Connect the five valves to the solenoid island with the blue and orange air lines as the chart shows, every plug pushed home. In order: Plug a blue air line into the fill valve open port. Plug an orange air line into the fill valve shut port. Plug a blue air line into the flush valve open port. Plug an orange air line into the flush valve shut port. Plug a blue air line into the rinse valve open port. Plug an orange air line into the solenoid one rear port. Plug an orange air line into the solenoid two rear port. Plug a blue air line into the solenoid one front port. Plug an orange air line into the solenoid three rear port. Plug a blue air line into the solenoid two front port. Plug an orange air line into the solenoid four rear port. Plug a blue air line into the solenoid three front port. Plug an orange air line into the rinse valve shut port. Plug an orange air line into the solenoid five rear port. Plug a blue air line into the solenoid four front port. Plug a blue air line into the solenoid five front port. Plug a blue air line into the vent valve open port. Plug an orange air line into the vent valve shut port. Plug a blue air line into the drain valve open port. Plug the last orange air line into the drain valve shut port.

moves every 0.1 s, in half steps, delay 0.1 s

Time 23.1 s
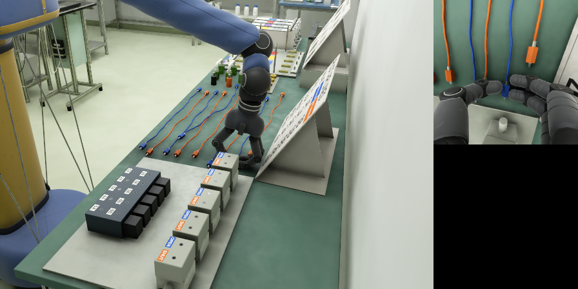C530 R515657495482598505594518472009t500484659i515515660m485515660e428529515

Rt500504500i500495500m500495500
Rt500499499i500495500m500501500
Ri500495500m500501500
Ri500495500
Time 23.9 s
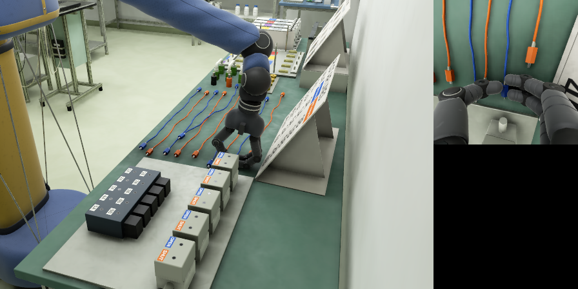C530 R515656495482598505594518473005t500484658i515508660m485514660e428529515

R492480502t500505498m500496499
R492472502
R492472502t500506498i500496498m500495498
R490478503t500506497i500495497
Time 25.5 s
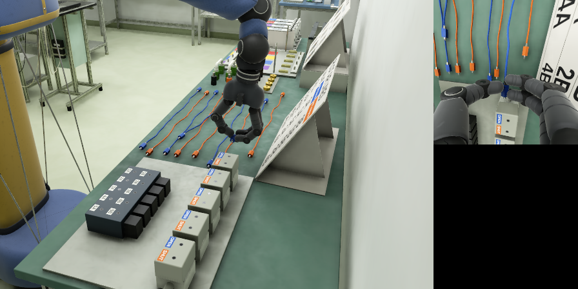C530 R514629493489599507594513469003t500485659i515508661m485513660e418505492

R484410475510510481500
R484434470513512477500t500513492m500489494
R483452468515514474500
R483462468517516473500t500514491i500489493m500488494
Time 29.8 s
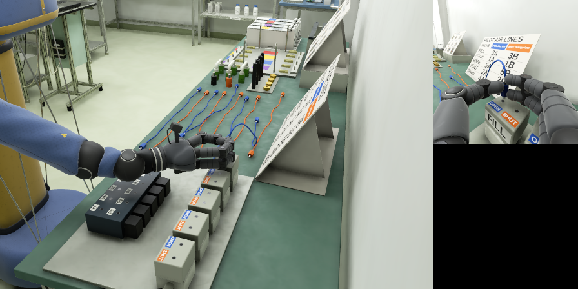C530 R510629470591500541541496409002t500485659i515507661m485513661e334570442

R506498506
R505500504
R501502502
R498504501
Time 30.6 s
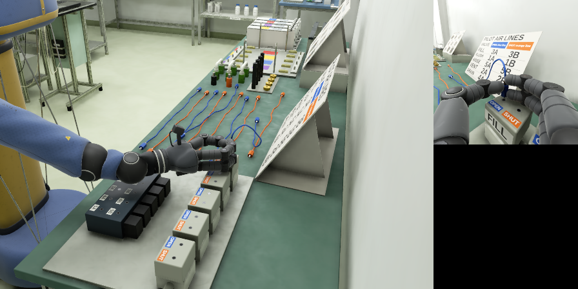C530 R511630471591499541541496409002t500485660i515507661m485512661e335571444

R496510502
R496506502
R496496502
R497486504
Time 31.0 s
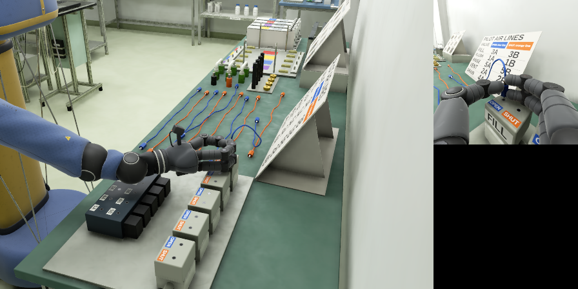C530 R511630471591500541541496409002t500485660i515507661m485512661e335571443

R497480504
R497476504
R497482504
R497488504
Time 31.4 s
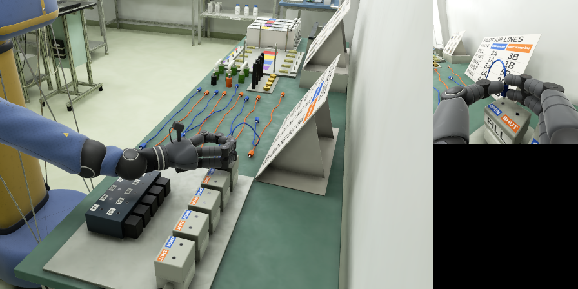C530 R511627471591500541541496409002t500485660i515507661m485512661e334569442

hold
hold
hold
R492506502
R489514501497500499500
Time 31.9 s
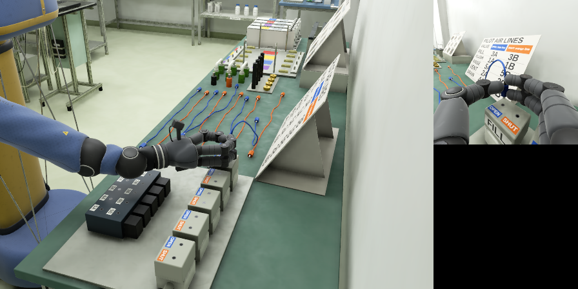C530 R511626471591500541541496409002t500485660i515507661m485512661e333569442

R495512503
R503504505
R506502506
R505502504
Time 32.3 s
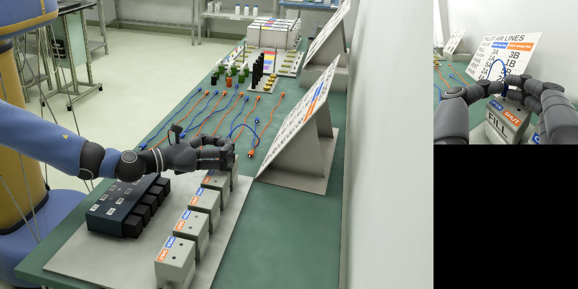C530 R510629471591500541541495409002t500485660i515507661m485512661e334571443

R502502504
R496504502e509504504
R496508500
R496510500
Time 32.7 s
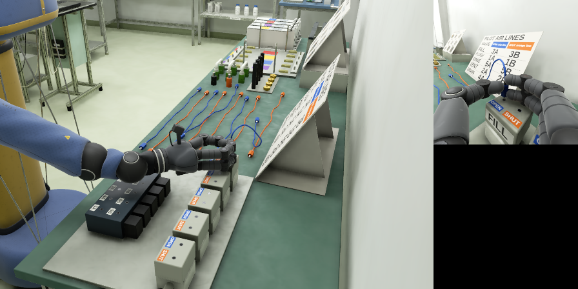C530 R511630471591500541541495409002t500485660i515507661m485512661e335571443

hold
R496512502
hold
hold
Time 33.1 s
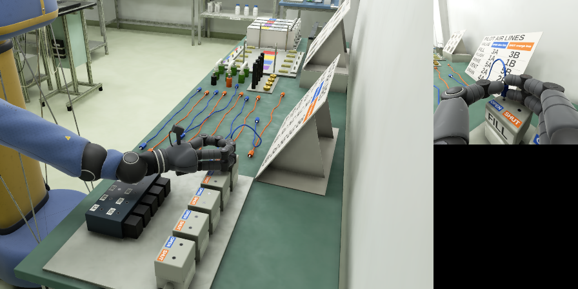C530 R511630471591500541541495409002t500485660i515507661m485512661e335571443

R496502502
R496492502
R497484504
R496476502
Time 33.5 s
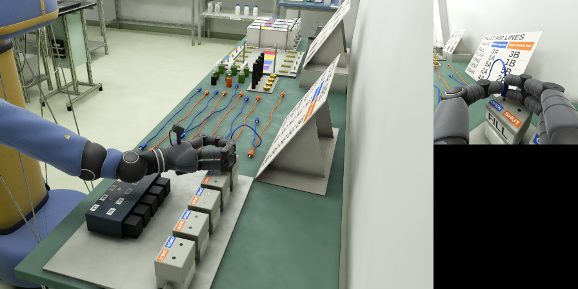C530 R511629471591500541541495409002t500485660i515507661m485512661e334570443

R497478504
R497486504
hold
R499496503
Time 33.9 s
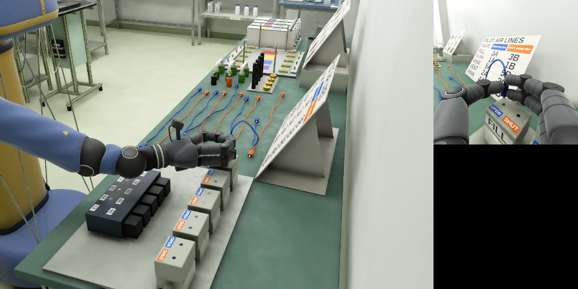C530 R510627471591500541541495409002t500485660i515507661m485512661e333569442

R499496503
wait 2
R491504500
R487512498
R493512499
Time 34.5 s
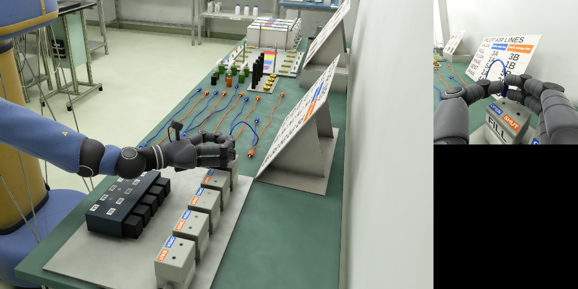C530 R509628470591501541541495409002t500485660i515507661m485512661e333569442

R502504504
R506502506
R506502506
R502502504
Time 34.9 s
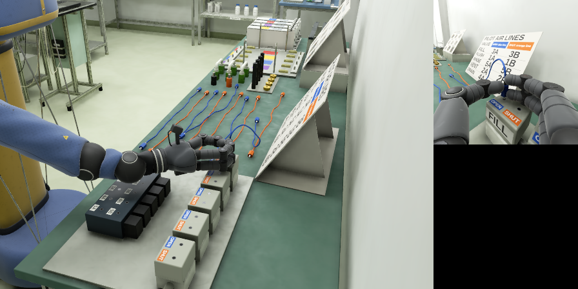C530 R510630471591500541541495409002t500485660i515507661m485512661e334571443

R499504503
R496508502
R496508502
hold
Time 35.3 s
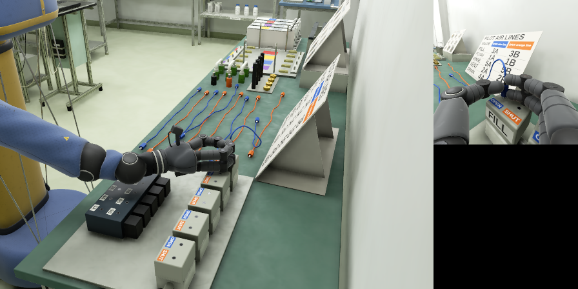C530 R510630471591500541541495409002t500485660i515507661m485512661e334571443

R496506502
hold
hold
R496510502
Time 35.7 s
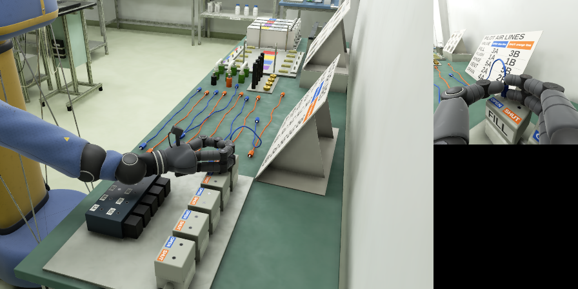C530 R510631471591500541541495409002t500485660i515507661m485512661e334572443

R496516500e511508508
R496520500
R496522500
R495522498
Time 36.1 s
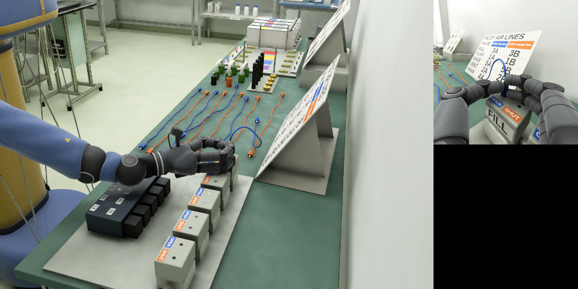C530 R510632471591500541541494409002t500485660i515507661m485512661e335572444

hold
R495510498503500501500
R496504500
R496500500
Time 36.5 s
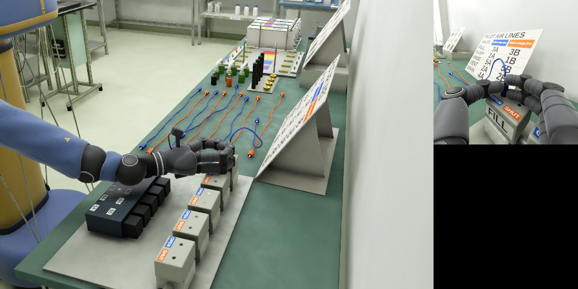C530 R510632471591501541541494409002t500485660i515507661m485512661e335571443

R496498502
hold
hold
R496498502
R497496504
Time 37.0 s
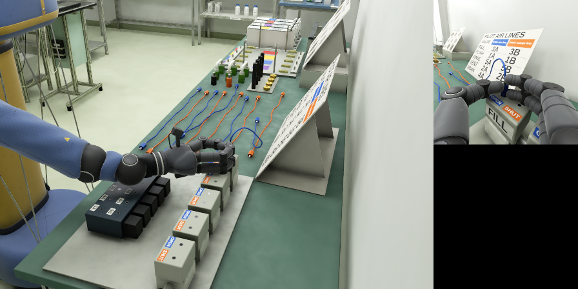C530 R510632471591501541541494409002t500485660i515507661m485512661e335571443

Rt500514491i500491493m500489493
Rt500502497i500504497m500500497
Rt500494500i500512499m500507499
Rt500492500i500513499m500508499
Rt500491501i500511500m500508500
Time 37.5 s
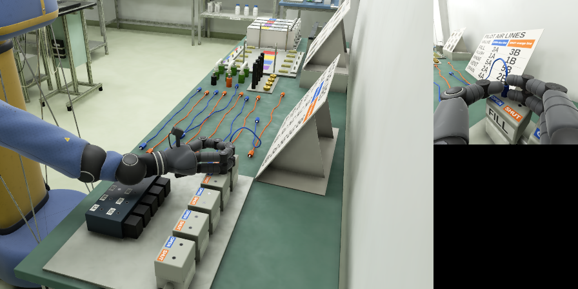C530 R510632471591501541541494409010t500483659i515514660m485516659e334571443

Rt500497499i500505500m500506500
Rt500500499i500501500m500505500
R498496501499500498500m500503501
R501486502493500495500
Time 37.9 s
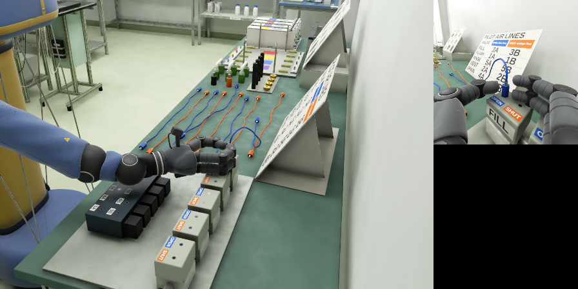C530 R510632471591501541541495409021t500478658i515521660m485522659e334571443

R501476502486500492500
R502478504488500495500m500498500
R499490503495500498500m500497500
hold
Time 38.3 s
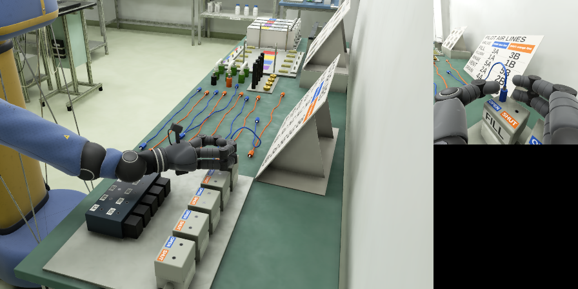C530 R510629471591501541541487410021t500478658i515521660m485523660e334569442

hold
hold
Rt500504501i500496501m500495500
hold
Rt500504500i500495500m500495500
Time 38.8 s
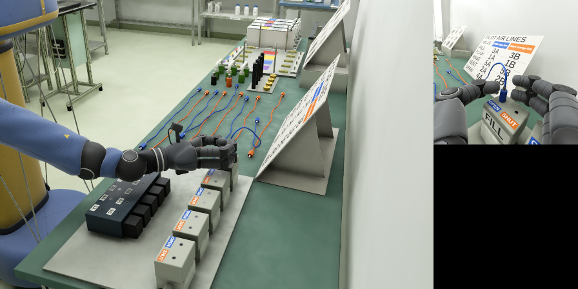C530 R510629471591500541541486410016t500480659i515519660m485518660e334569442

Rt500504500i500495500m500495500
Rt500504500i500495500m500495500
Ri500495500m500495500
Rt500504500i500495500m500495500
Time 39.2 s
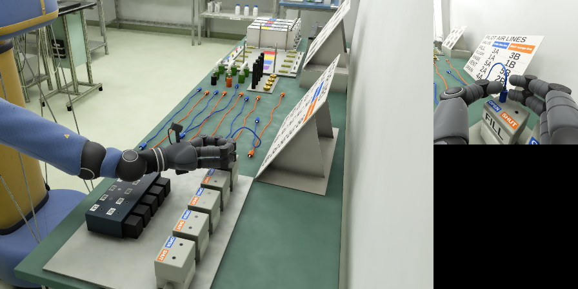C530 R510629471591500541541486410006t500485659i515513660m485513660e334569442

Rt500504500i500495500m500500499
Rt500500499i500499499m500499499
Rt500502497i500499498m500496497
Rt500503497i500498498m500494498
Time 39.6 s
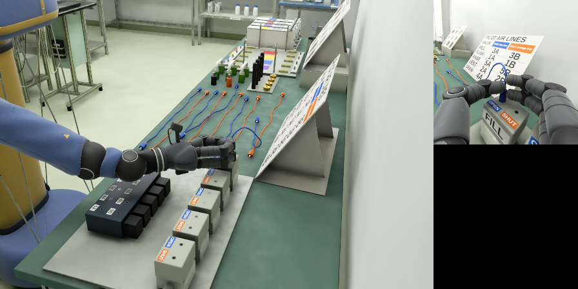C530 R510629471591500541541486410001t500487659i515509660m485512660e334569442

hold
Ri500498500
Rt500504498
Ri500499500m500494498
R499500503t500505497i500499499
R499504503
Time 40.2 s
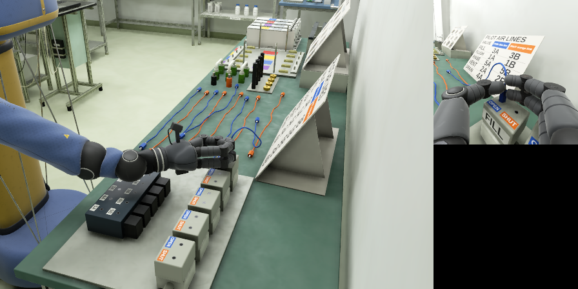C530 R510629471591500541541486410000t500487658i515506658m485511661e334569442

R497508504t500506497i500498499m500493497
R497512504
R497514504t500507496i500498499m500492496
R497514504
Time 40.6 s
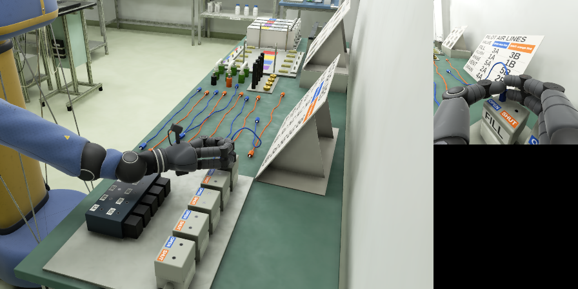C530 R510630471591500541541486410000t500488659i515505657m485511661e335570443

R497516504t500508495i500498499m500491496
hold
hold
R499512503t500509494i500498499m500489495
R499506503
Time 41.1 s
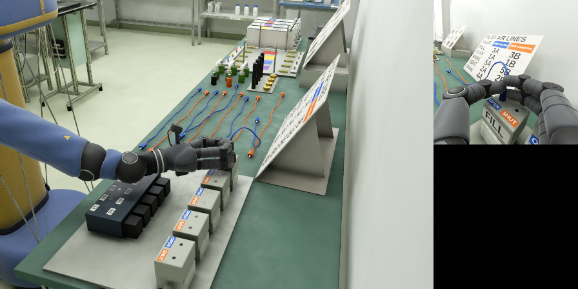C530 R510630471591500541541486410000t500488659i515503657m485512661e335570443

R499502503
R499500503t500510494i500497499m500488495
hold
Rt500511493i500497499m500487494
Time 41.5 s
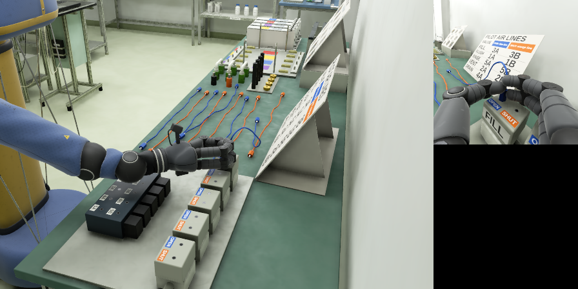C530 R510630471591501541541486410000t500488659i515502656m485511661e335570443

hold
Rt500513492i500497498m500486493
hold
Rt500511493i500499499m500488494
R499498503t500501497i500508501m500497497
R498496505t500491501i500514502m500507499
Rt500488500i500514502m500511499
R497496506t500487501i500515503m500512500
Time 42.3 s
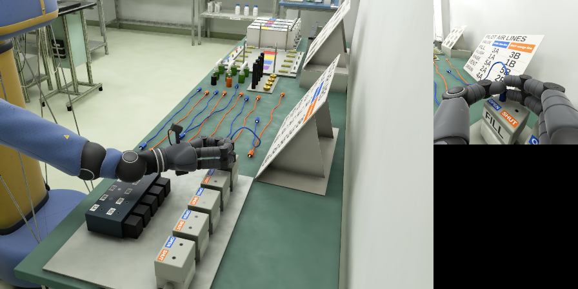C530 R510630471591501541541486410006t500484658i515510658m485514659e334570443

Rt500493500m500507501
R496494505t500498500m500502500
R493494504t500501500
R486492499m500499500e495494496
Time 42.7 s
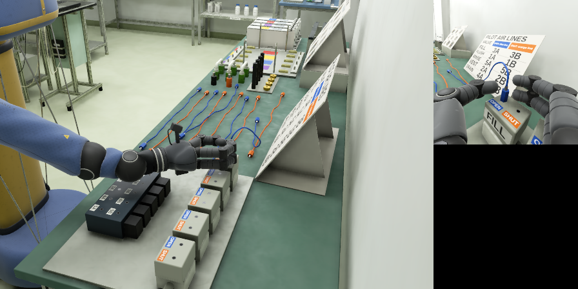C530 R510629471591500541541486410025t500475659i515522660m485523660e334570442

R472488490e485488490
R456482483497500504500
R445476478494500510500
R444464480488498520500
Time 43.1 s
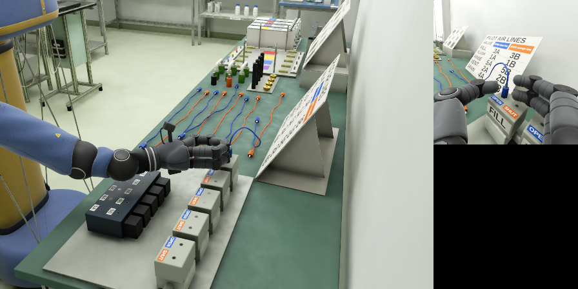C530 R503627468591503540540486410024t500476659i515522660m485522660e326563437

R450452488481498533500
R466444500474498539500
R484442513468496542500e487416473
R499446523467492543500e509448488
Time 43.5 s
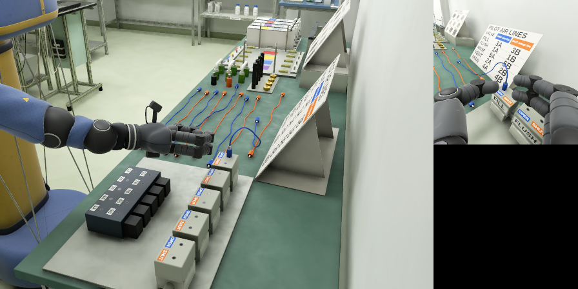C530 R494619467588529538544483412024t500476659i515522660m485522660e317543429

R506452528466490541500e538472500
R512458534463488541500e564482509
R515466540462486539500
R518474545463482541500
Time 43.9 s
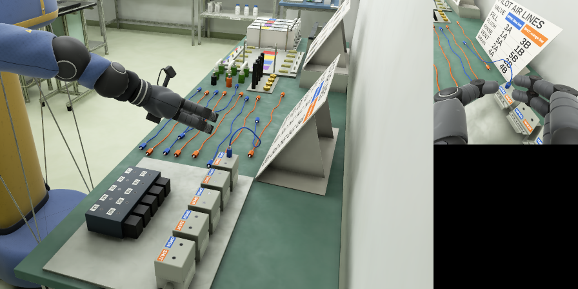C530 R495611472572561532556476421024t500476659i515522660m485522660e327538429

R520482549461480542500
R521488555462478543500
R521494555463478545500
R522500557466478546500e669442576
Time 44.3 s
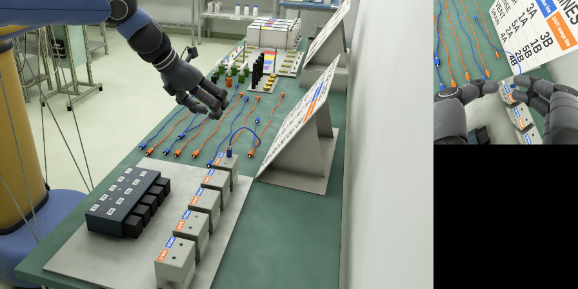C530 R498609481547585522574476437024t500476659i515522660m485522660e356529437

R521508555469480544500e664436588
R520512553473482542500e658428598
R518524549476482540500e651432609
R516544546479482537500e638460616
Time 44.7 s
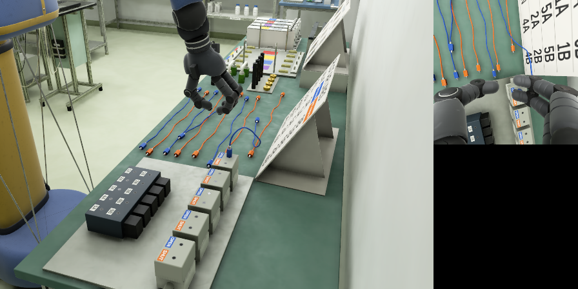C530 R502613491517598509587489453024t500476659i515522660m485522660e387515455

R517562543482482530500e615486615
R510586535489480517500e579498587
R506594524494482506500e548496558
R500586512497486499500e530512534
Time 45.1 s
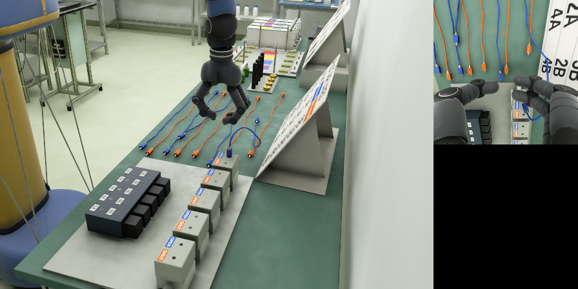C530 R504629498499600501594501466024t500476659i515522660m485522660e404512471

R499568507e517526523
R498548505
R500524504
R498514505
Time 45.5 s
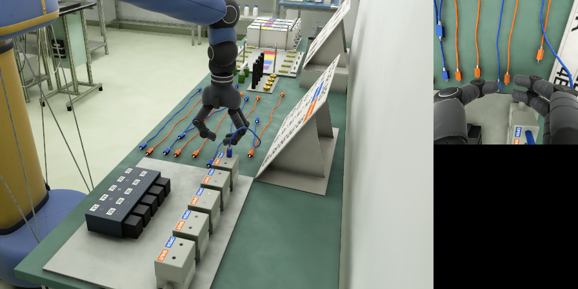C530 R504642499499600500596501470024t500476659i515522660m485522660e406516474

R497506504
R499500503
hold
hold
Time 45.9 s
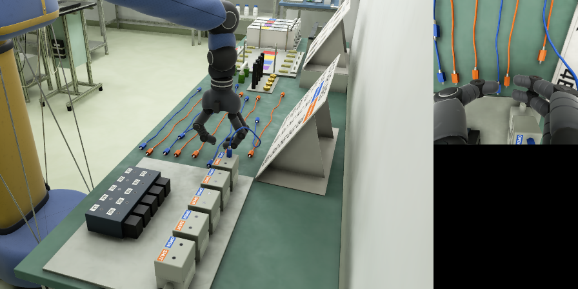C530 R504644499500600500595500470024t500476659i515522660m485522660e406517474

R501518502
R503536501t500501500i500499500m500499500
R501544502
R502538504
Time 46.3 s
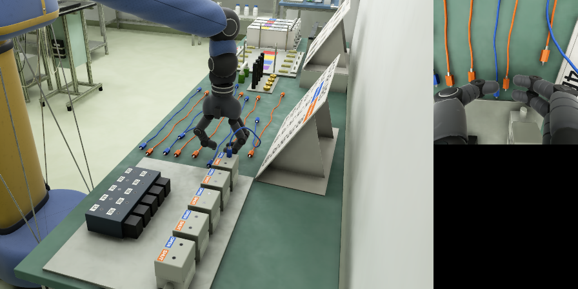C530 R505651499499600500595501470022t500477659i515522660m485522660e407521476

R499530503
R496520502
R496510502
R499504503
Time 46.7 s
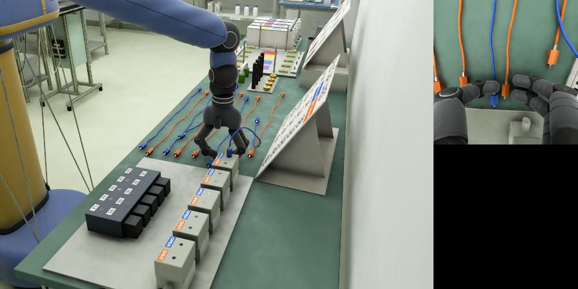C530 R505656499500600500595500470022t500477659i515522660m485521660e407525477

hold
hold
Rt500504500i500496500m500496500
Ri500495500m500495500
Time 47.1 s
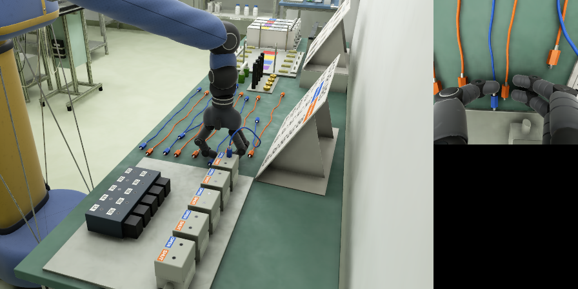C530 R505657499500600500595500470020t500478659i515521660m485521660e408525478

Rt500504500i500495500m500495500
Rt500503500i500495500m500495500
Rt500503500i500495500m500495500
Rt500503500i500495500m500495500
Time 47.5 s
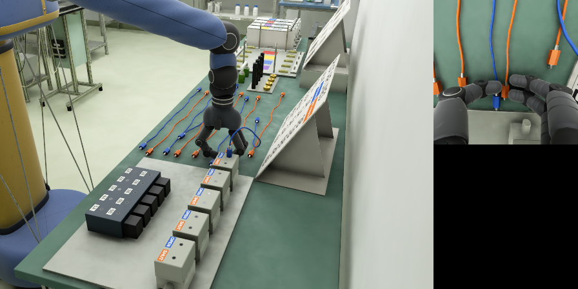C530 R505657499500600500595500470009t500483659i515514660m485514660e408525478

Rt500504500i500495500m500495500
Rt500499500i500495500m500500499
Ri500495500m500500499
Ri500495500
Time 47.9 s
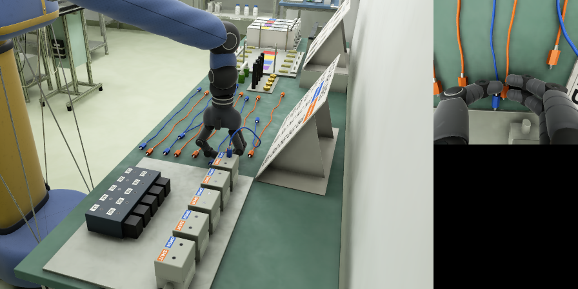C530 R505657499500600500595500470006t500483659i515509660m485513660e408525478

Ri500495500
Rt500504498i500498498m500498499
Rt500511494i500494495m500492496
Rt500517490i500489492m500487493
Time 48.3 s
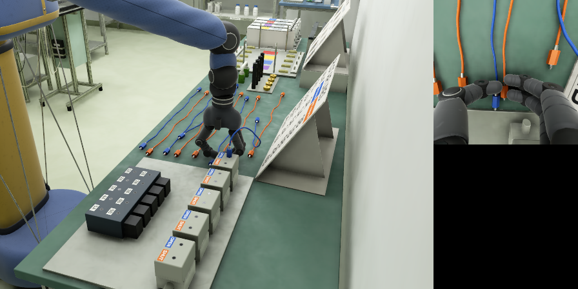C530 R505657499500600500595500470004t500483658i515506660m485513660e408525478

R496496502t500518489i500487492m500485492
R496490502t500518489
R498484501i500488493
R499476503i500487492m500484491e506486506
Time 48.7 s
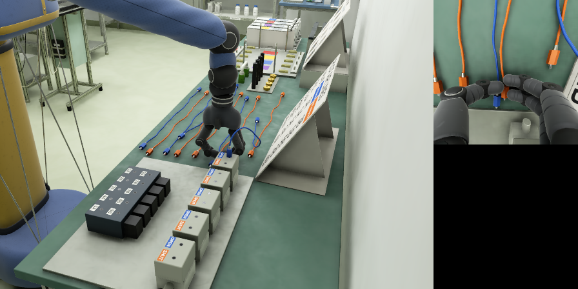C530 R505655499500600500595500470001t500485659i515505659m485514660e407525477

R497470504t500518488m500483491
R496472502
R498480501
R498488501
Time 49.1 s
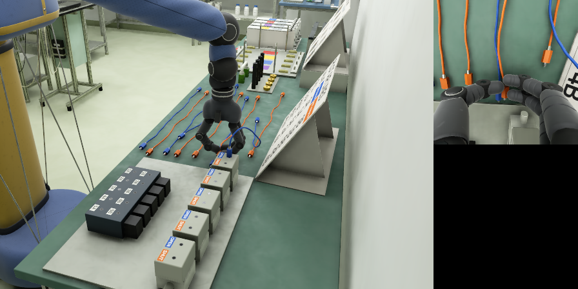C530 R505651499500600500595500470001t500486659i515504659m485514661e407521476

hold
hold
R497496504
hold
hold
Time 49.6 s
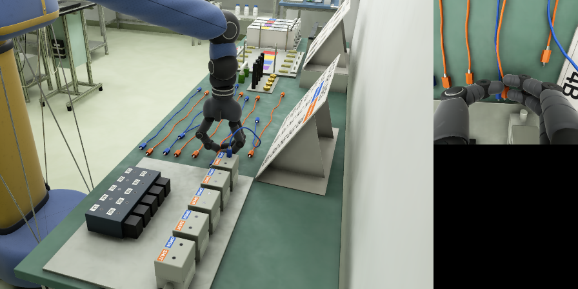C530 R505650499500600500595500470001t500486659i515504659m485514661e407520476

R498510501
R498522501
R499526503
R501520502
